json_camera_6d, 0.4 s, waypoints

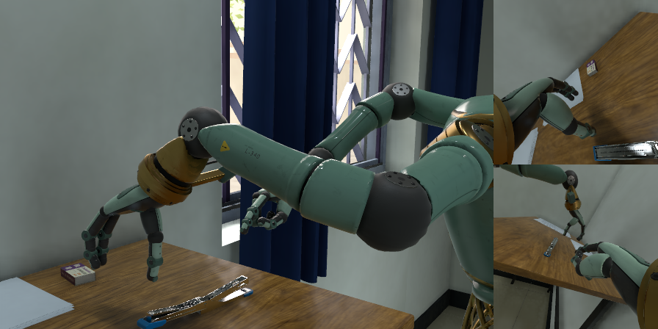R 30 119 814, -19 91 -37, -78 -37 -51, 0, tips 28 65 79, 24 92 102, 4 33 54. L -149 123 634, -10 98 14, 92 14 -36, 64, tips 13 -1 104, 20 -79 105, 5 -78 105. Camera 291, 0 -99 -16
{"right": {"position": [0.030, 0.119, 0.814], "rotation": [0.602, -0.194, -0.775, -0.776, -0.372, -0.509], "gripper": 0.000, "thumb": [0.028, 0.065, 0.079], "index": [0.024, 0.092, 0.102], "middle": [0.004, 0.033, 0.054]}, "left": {"position": [-0.149, 0.123, 0.634], "rotation": [0.374, -0.094, 0.923, 0.922, 0.145, -0.359], "gripper": 0.064, "thumb": [0.013, -0.001, 0.104], "index": [0.020, -0.079, 0.105], "middle": [0.005, -0.078, 0.105]}}

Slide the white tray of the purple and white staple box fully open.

{"right": {"position": [0.035, 0.112, 0.817], "rotation": [0.496, -0.483, -0.722, -0.865, -0.352, -0.359], "gripper": 0.000, "thumb": [0.028, 0.066, 0.079], "index": [0.024, 0.091, 0.102], "middle": [0.004, 0.033, 0.054]}, "left": {"position": [-0.170, 0.118, 0.658], "rotation": [0.123, -0.249, 0.961, 0.985, 0.148, -0.088], "gripper": 0.051, "thumb": [0.013, -0.010, 0.104], "index": [0.020, -0.073, 0.105], "middle": [0.005, -0.070, 0.105]}}
